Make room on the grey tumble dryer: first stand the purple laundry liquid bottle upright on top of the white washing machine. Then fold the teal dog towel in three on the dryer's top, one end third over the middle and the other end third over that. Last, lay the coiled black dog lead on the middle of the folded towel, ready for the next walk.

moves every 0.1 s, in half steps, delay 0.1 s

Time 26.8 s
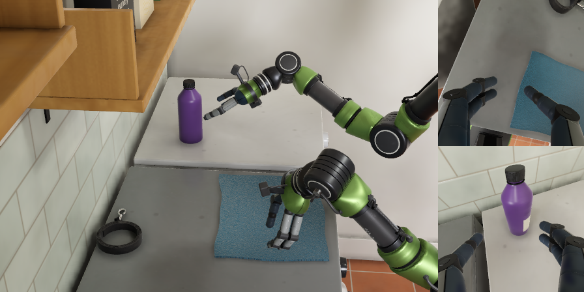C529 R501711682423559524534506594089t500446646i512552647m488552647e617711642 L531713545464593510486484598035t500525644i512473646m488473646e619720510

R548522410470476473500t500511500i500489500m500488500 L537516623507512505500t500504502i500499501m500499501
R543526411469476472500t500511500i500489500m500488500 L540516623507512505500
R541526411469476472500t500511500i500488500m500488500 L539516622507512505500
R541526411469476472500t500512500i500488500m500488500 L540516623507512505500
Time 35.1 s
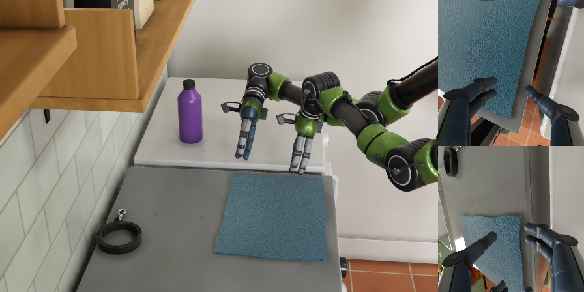C529 R515727651478580444508558581045t500468646i512530647m488531647e602698650 L551734641476591467497533594045t500532646i512469646m488469647e609689569

L503518494
hold
hold
hold
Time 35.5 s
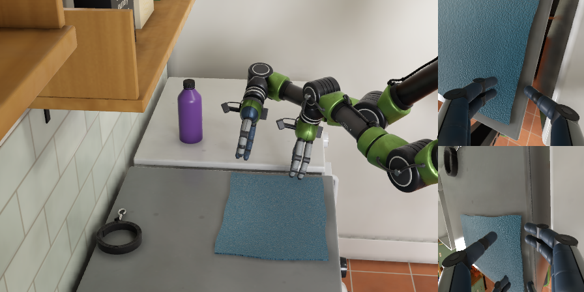C529 R515727651478580444508558581045t500468646i512530647m488531647e602698650 L551736641475591468497533594044t500530645i512469646m488469647e610689568

hold
L509496492505502493500t500503500
L513488488510504488500
L521486484518508484500
L523488481523510481500
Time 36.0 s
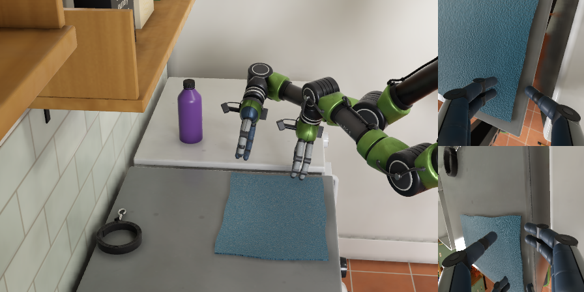C529 R515727651478580444508558581045t500468646i512530647m488531647e602698650 L553735640480594473501528596046t500533645i512469646m488469647e609692566

L525498477526512478500t500499500
L525504477527510476500
L522506480525510477500
L519508482521508481500
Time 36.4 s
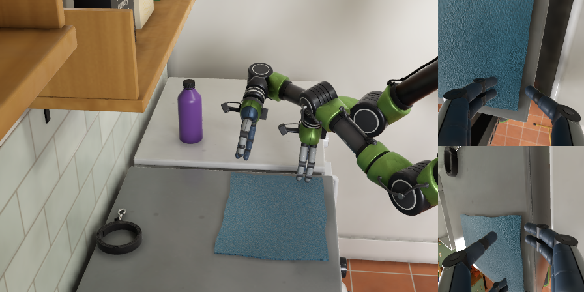C529 R515727651478580444508558581045t500468646i512530647m488531647e602698650 L557735637491599489510512599046t500532645i512469646m488469647e610699557

L513512488516506488500
L510518491509504492500
L506514495
hold
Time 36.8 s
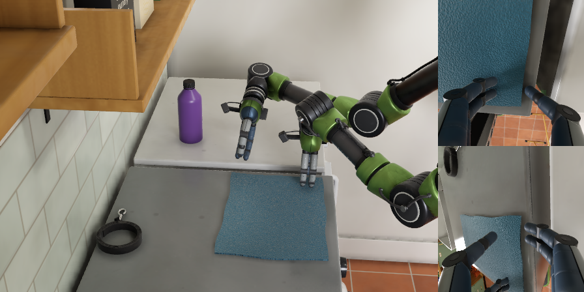C529 R515727651478580444508558581045t500468646i512530647m488531647e602698650 L559738636497600496513504599045t500532645i512469646m488469647e610702554

hold
Li500499500
hold
hold
L502504496503500500500m500499500
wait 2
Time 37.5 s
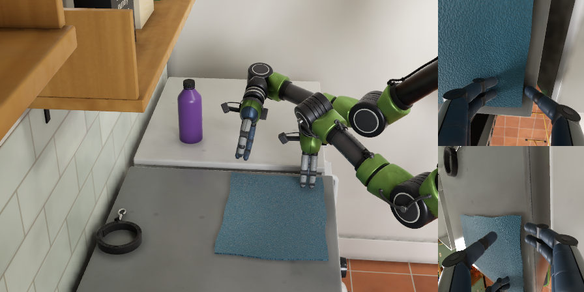C529 R515727651478580444508558581045t500468646i512530647m488531647e602698650 L559738636497600497513504599045t500532645i512469646m488469646e610702553

L503504497503500500500t500496500i500503500m500503500
Li500504500m500504500
Lt500495500i500504500
L501504499t500495500i500504500
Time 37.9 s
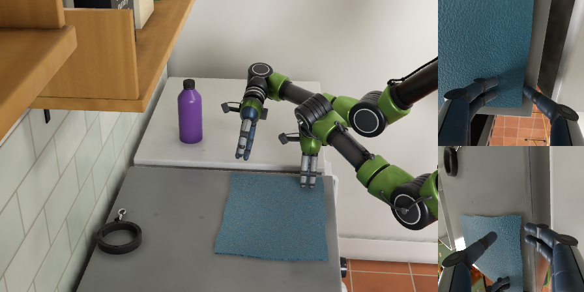C529 R515727651478580444508558581045t500468646i512530647m488531647e602698650 L559738636497600498514503599040t500528645i512472646m488471646e610703553

Li500504500m500504500
Lt500496500i500504500
Lt500496500i500504500m500504501
Lt500496500i500505500
Lt500495500m500504501
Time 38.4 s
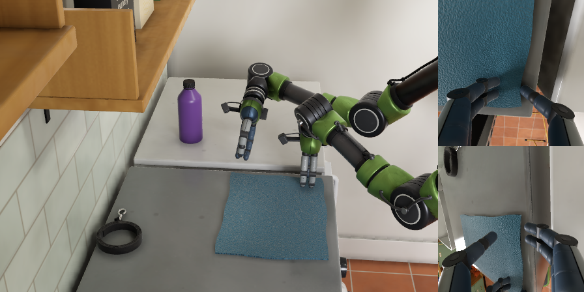C529 R515727651478580444508558581045t500468646i512530647m488531647e602698650 L559738636497600498514503599032t500523645i512474646m488474646e610703553

Lt500495500i500505500m500504500
Lt500495500i500505500m500505500
Lt500495500i500505500
Lt500495500i500506500m500505500
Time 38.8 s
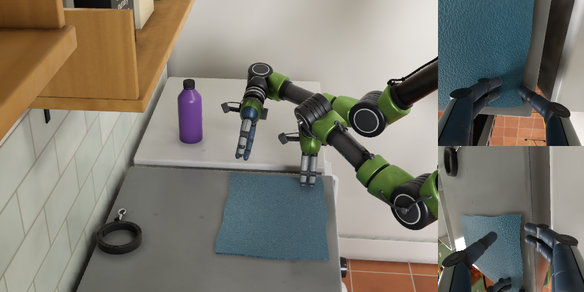C529 R515727651478580444508558581045t500468646i512530647m488531647e602698650 L559738636497600498514503599025t500518646i512477647m488475647e610703553

Lt500494500
L503504497t500494500i500507500m500501500
Lt500498499i500507499
Li500507499
Li500507499
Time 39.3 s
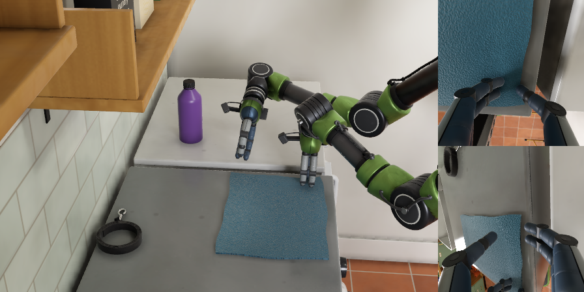C529 R515727651478580444508558581045t500468646i512530647m488531647e602698650 L559738636497600498514502599022t500517646i512482647m488475647e610703553

L503504497i500507499m500501500
Li500507499
Lt500496499i500504499m500502500
L503506500t500491497i500507497m500506499
Lt500486495i500511496m500510498
Lt500485494i500512495m500511497
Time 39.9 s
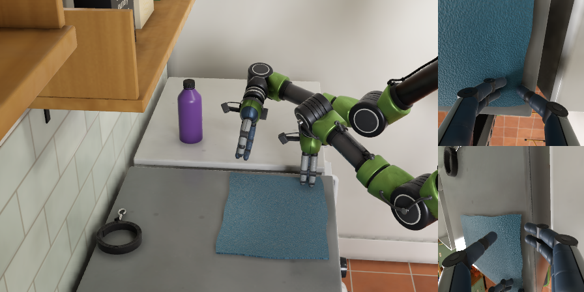C529 R515727651478580444508558581045t500468646i512530647m488531647e602698650 L559738636497600498513502599018t500516645i512486647m488476647e610703553

L503504497
Li500506498m500509498
Lt500496499m500506499
Li500503500
